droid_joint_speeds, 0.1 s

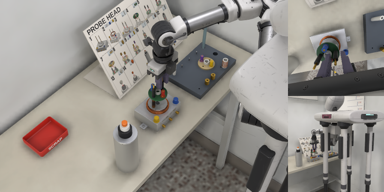R joints 64 106 -87 130 -76 82 60, 603 19 148, 0 0 -100, 11 -99 0, 25. Torso joints 690. Base. Camera -97 766 1258, 48 -45 -76, -70 -72 -1

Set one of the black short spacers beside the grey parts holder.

[0.00, 0.01, -0.01, -0.01, 0.00, -0.01, 0.08, 0.92, 0.000, 0.000, 0.000, 0.00]
